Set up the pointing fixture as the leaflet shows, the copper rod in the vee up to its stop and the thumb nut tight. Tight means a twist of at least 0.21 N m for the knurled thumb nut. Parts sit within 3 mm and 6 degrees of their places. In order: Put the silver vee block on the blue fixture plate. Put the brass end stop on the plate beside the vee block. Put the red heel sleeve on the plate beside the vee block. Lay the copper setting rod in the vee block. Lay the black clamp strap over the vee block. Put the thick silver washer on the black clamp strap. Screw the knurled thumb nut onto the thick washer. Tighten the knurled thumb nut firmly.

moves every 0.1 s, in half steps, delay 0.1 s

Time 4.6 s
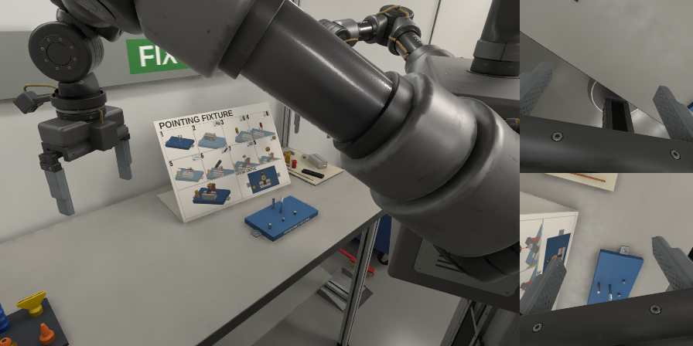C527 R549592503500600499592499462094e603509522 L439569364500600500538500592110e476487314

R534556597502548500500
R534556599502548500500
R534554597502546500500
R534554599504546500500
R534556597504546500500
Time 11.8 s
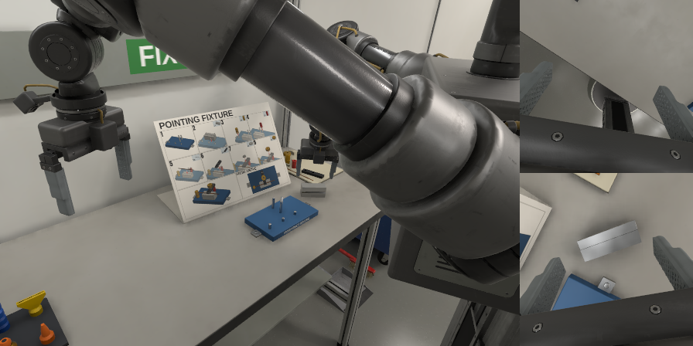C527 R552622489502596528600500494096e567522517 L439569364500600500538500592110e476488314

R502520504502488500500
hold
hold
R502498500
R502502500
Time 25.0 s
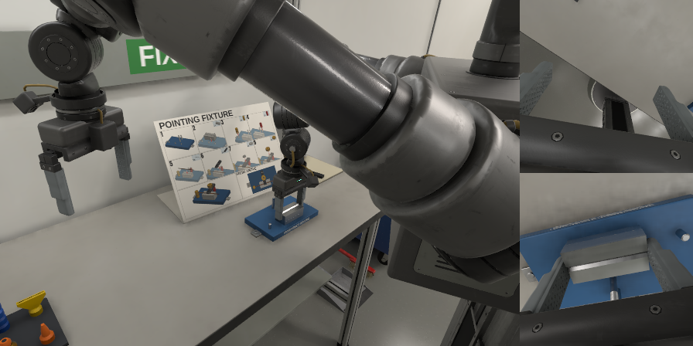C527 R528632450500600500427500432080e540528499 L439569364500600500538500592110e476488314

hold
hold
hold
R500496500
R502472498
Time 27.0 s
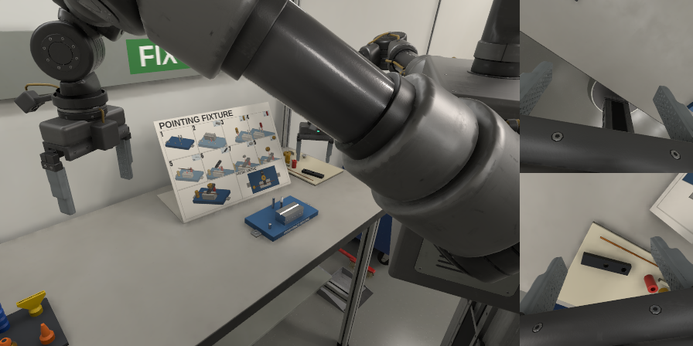C527 R552618514500600499401500512091e607527526 L439569365500600500538500592110e476488314

R447504609502540500500
R446502607502540500500
R448504603502538500500
R452508593502534502500e434516494
R465516565502524502500e452522495
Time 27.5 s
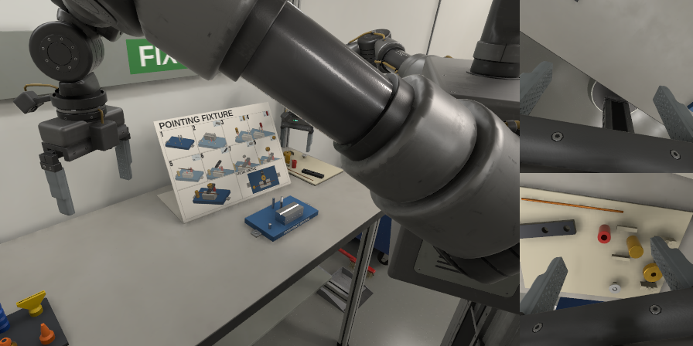C527 R540620542500600499411501546091e595526525 L439569364500600500538500592110e476488314

R479520536502512500500e462518495
R486512514504504500500e478508497
R492502504e496504500
Re500502500
R500500500
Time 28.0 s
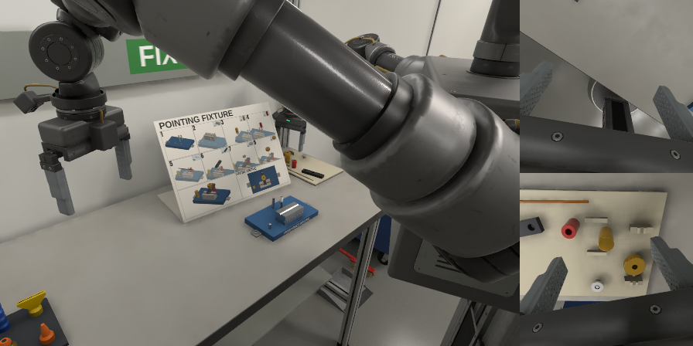C527 R536623549500600500416500554091e587530525 L439569364500600500538500592110e476488314

R498500500500500500500
hold
hold
R502514498500500500460
R502530498500500500460
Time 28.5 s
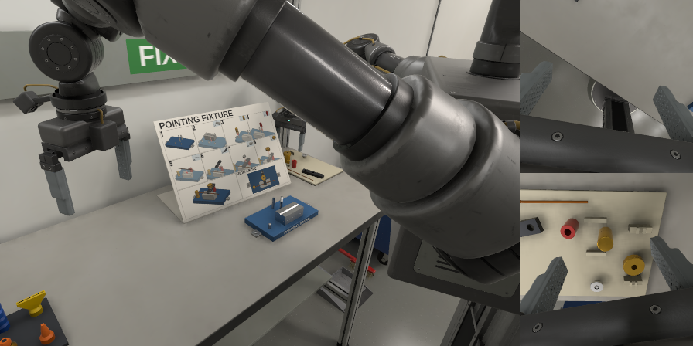C527 R536623549500600500416500554091e587530525 L439569364500600500538500592110e476488314

R500536500500500500460
R500536500500500500460e498528502
R500532500500500500473
R502524500
R500510498
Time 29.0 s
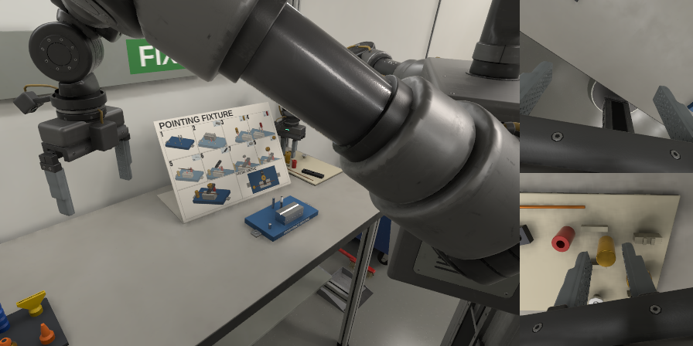C527 R536632549500600500416500554034e585536525 L439569364500600500538500592110e476488314

hold
R500500500
hold
R500500500500500500466
hold
hold
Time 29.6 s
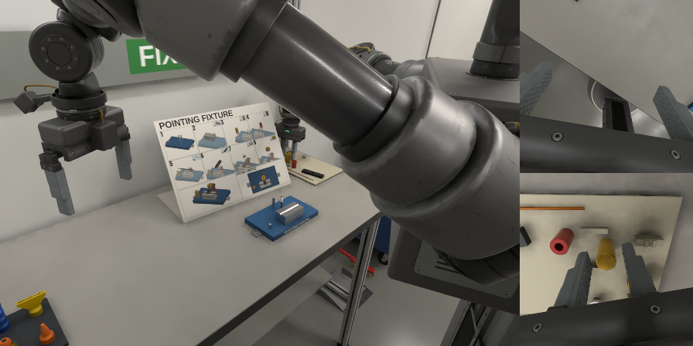C527 R536633549500600500416500554032e585537525 L439569364500600500538500592110e476488315

hold
R500494500
R500472500
R500444500
R500412498
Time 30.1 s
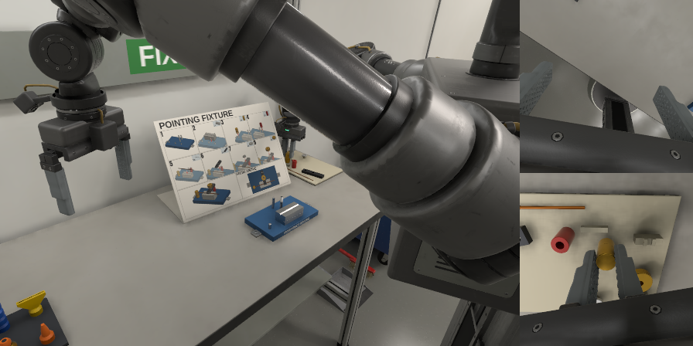C527 R536631549500600500416500554019e586536525 L439569365500600500538500592110e476488315

R502390492
R507392470500502500500
R515412444e538448499
R522454415500504498500e540458499
R530488391498506498500e542476501
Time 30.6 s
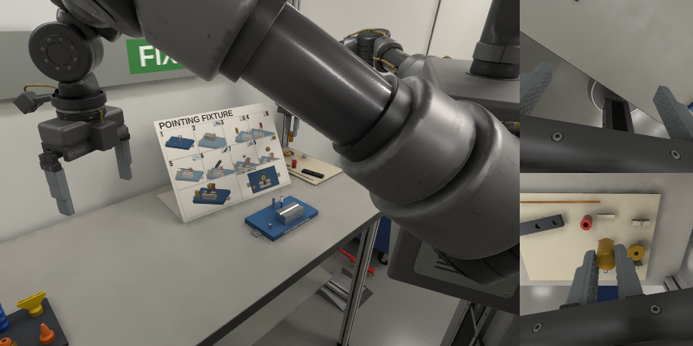C527 R537606543499600501416499555019e594524525 L439569364500600500538500592110e476488315

R531506381498508500500e540498503
R531510381498508500500e524504501
R531512379498508498500e510506502
R527510381498506498500e494500500
R519512378498506500500e472494497
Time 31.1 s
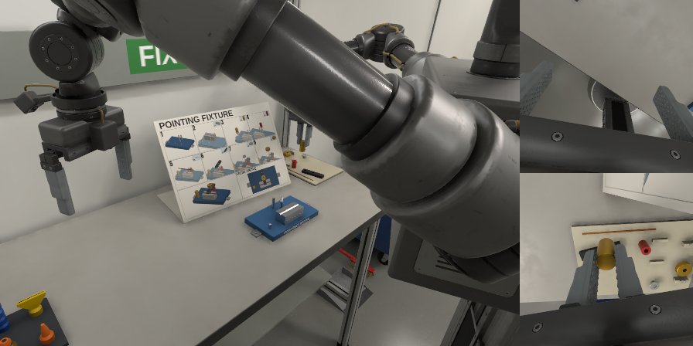C527 R545606514500600501420499560019e602521525 L439569364500600500538500592110e476488314

R507510378498506500500e444486491
R491512378496508500500e414482482
R473512381496508498500
R455512387498508498500
R443512389498506500500
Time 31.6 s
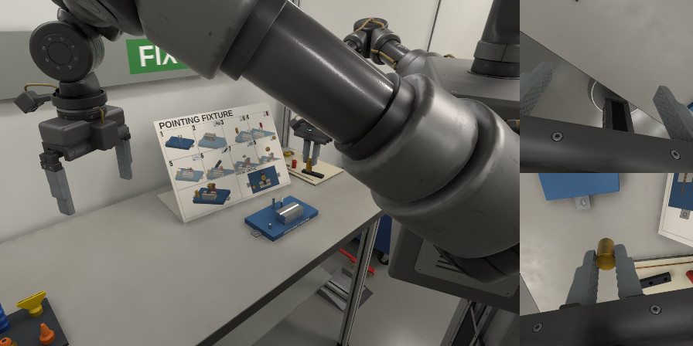C527 R545609482500600501424499565019e584518522 L439569364500600500538500592110e476488314

R436512395498506500500
R432510400498508500500e374496425
R432510402498508500500e386492419
R430510402500506500500e394500414
R434512405500506500500e408510418
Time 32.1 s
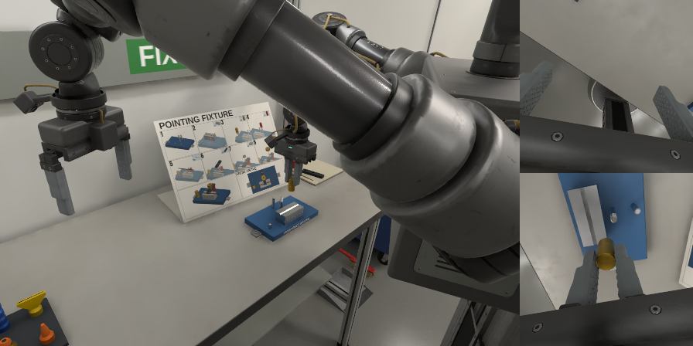C527 R528612455500600500429500570019e549515504 L439569364500600500538500592110e476488314

R442514417e428510430
R459518443498504502500
R475520467
R492512486
hold
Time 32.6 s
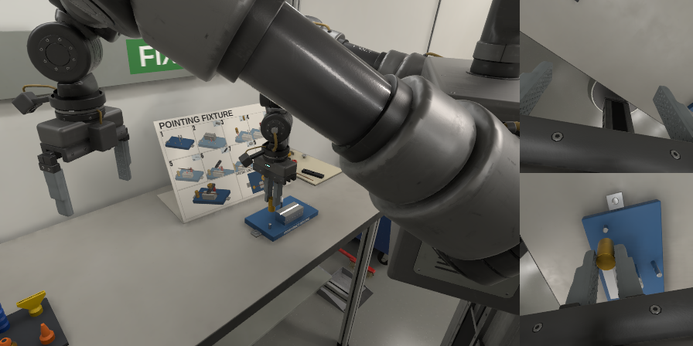C527 R514617436500600500432500573019e532519488 L439569364500600500538500592110e476488314

hold
hold
R500522502
R500542502
R502544502
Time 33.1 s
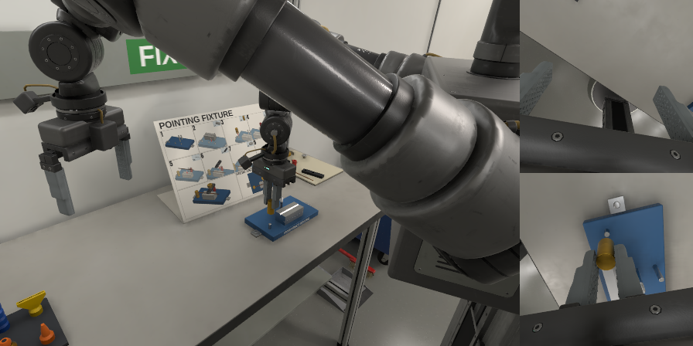C527 R514619436500600500432500573019e531521487 L439569364500600500538500592110e476488314

R500534502
R500526502
R502520500
R502518498
R500522500
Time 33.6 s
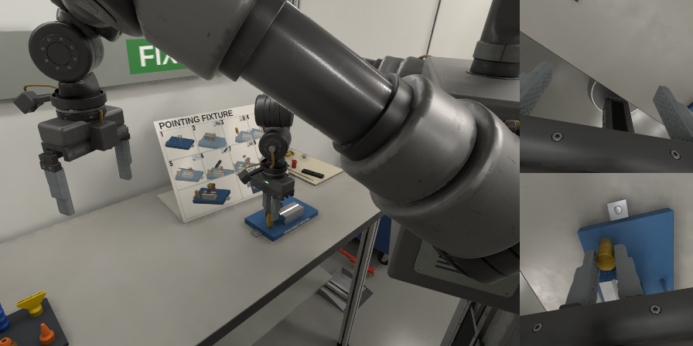C527 R514628436500600499432500573019e530529487 L439569364500600500538500592110e476488314

R500514502
hold
hold
R500500500502500500513
hold
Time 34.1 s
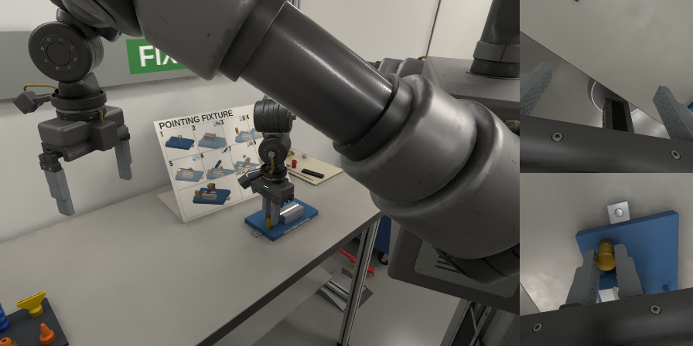C527 R514631436500600499432500573019e529531487 L439569364500600500538500592110e476488314

hold
hold
R502496500
R502470500
R504444506500502500500e512450508
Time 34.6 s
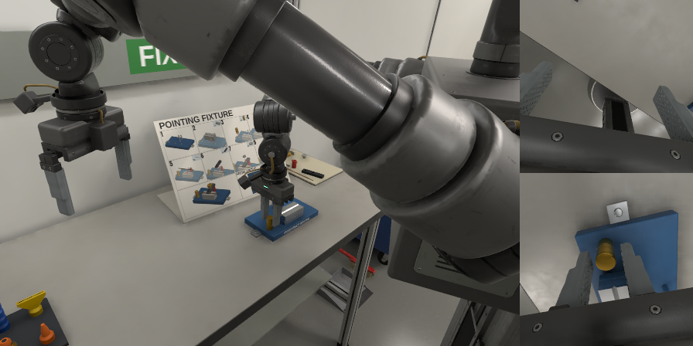C527 R514631436500600500431500573032e529531487 L439569364500600500538500592110e476488314

R519438536500506500500e537444537
R538446571500512500500e564454565
R552472597500516500500e584476586
R559494609500516498500e594496588
R561506613500518498500e606508588
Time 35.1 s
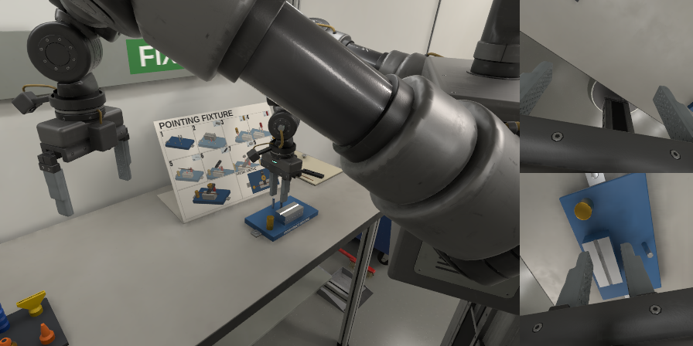C527 R521618449499600500437499578032e541520499 L439569364500600500538500592110e476488314

R559506613500518500500e616510579
R553504615500518500500e624510571
R547504617500518500500e623514559
R539506619500518500500e615514545
R531506625502518500500
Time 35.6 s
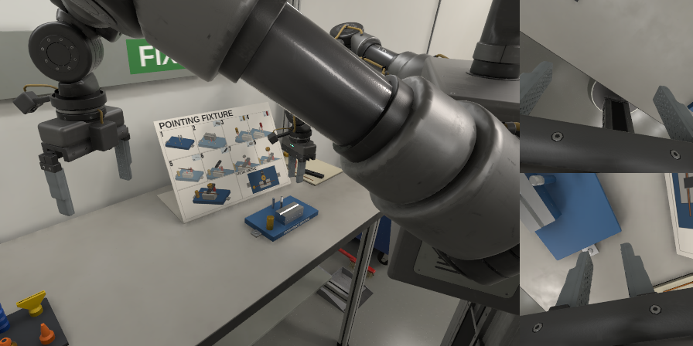C527 R535619480500600499451500587032e573523520 L439569364500600500538500592110e476488314

R519506624502518500500
R511506626502520500500
R507504626502518500500
R503504628502518500500e526504503
R501506622502518500500
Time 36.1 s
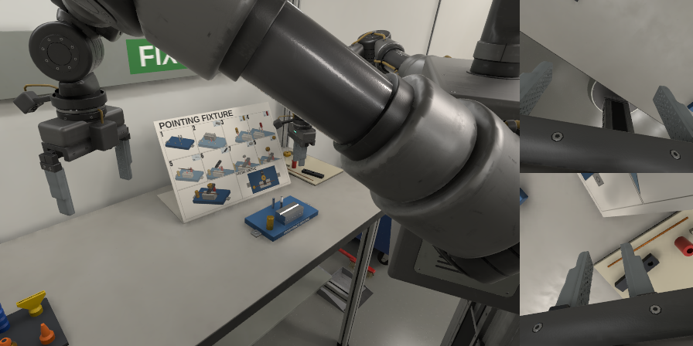C527 R541621513500600499467500594032e595527526 L439569364500600500538500592110e476488314

R501508610502516500500
R502516578502512500500
R499518548502506500500
R496512520502502500500
hold
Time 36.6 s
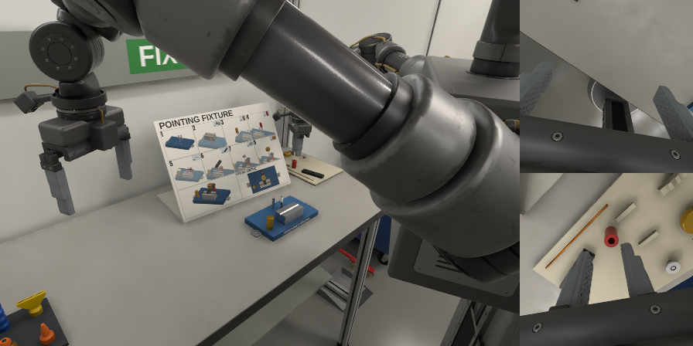C527 R542624538500600499478501598032e596529526 L439569365500600500538500592110e476488314

hold
hold
R500500500
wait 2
R498500500
hold
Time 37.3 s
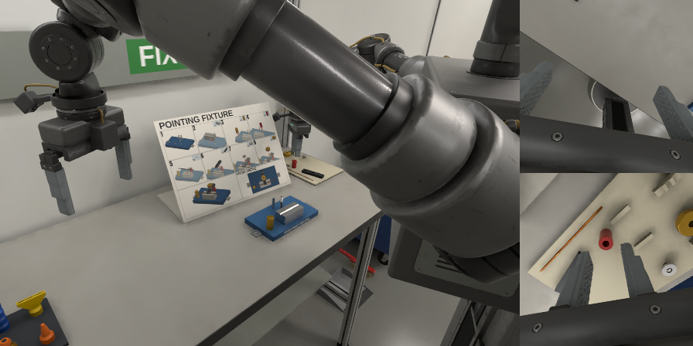C527 R542625539500600500479500598032e596529526 L439569364500600500538500592110e476488314

hold
hold
R500522500
R500542500e496528502
R500546500e496536502
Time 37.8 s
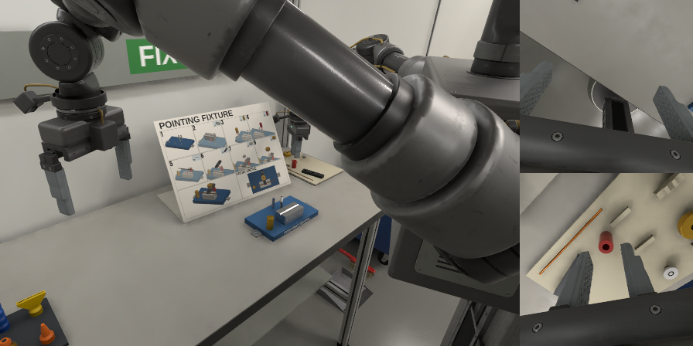C527 R541628539500600500479500598032e595530526 L439569364500600500538500592110e476488314

R500538500
R500522500
hold
hold
hold
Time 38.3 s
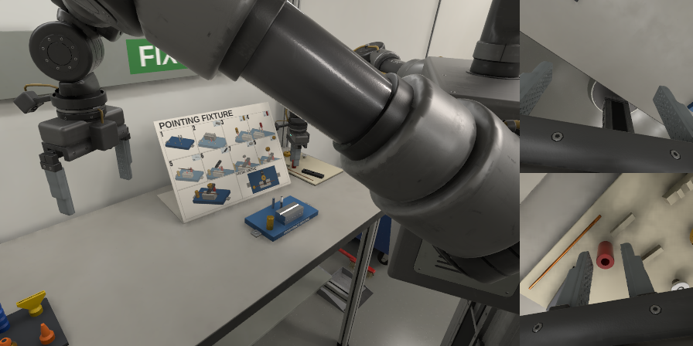C527 R541634539500600500479500598032e593536526 L439569364500600500538500592110e476488314

R500500500
R500500500500500500468
hold
hold
hold
hold
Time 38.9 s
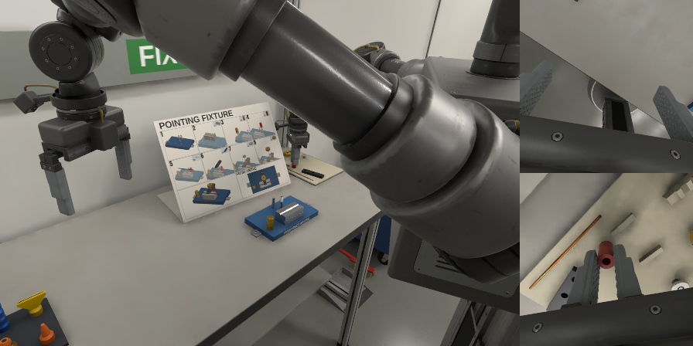C527 R541634539500600500479500598017e594536526 L439569364500600500538500592110e476488314

hold
R500484498
R500456498
R499440472500502500500
R500446426500506500500
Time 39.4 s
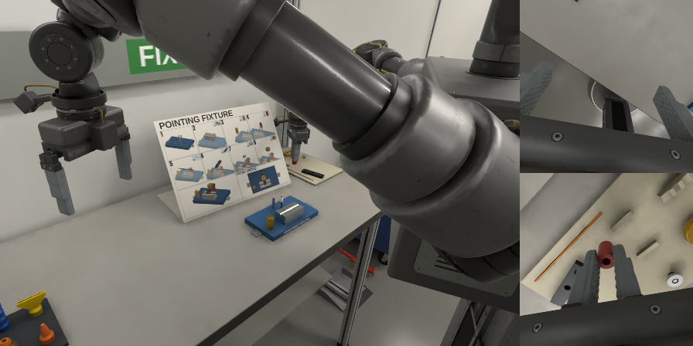C527 R541628538500600500479500598016e595534526 L439569365500600500538500592110e476488314

R500460392500510500500
R499472376498510498500e492486498
R493478372498510498500e474482497
R485480374498510498500e450480491
R475480375498512500500
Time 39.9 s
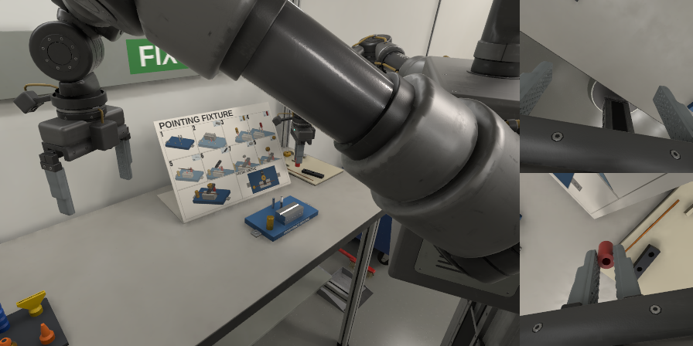C527 R540619509500600501488499599016e595529526 L439569364500600500538500592110e476488314

R461478377498512500500e407472476
R451480379498510498500e389458465
R439480385498510498500e381462453
R434482394498510500500e387476445
R434484400500510500500e393482440
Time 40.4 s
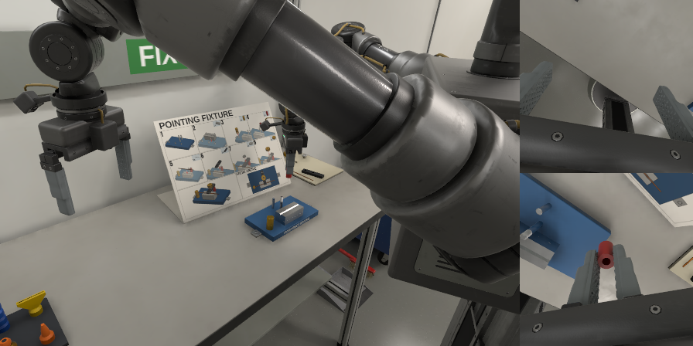C527 R528614478500600500498500600016e570521518 L439569364500600500538500592110e476488314

R446494419500508500500e413492446
R465506447498506500500e445500463
R481510472e472508481
R494506490
hold
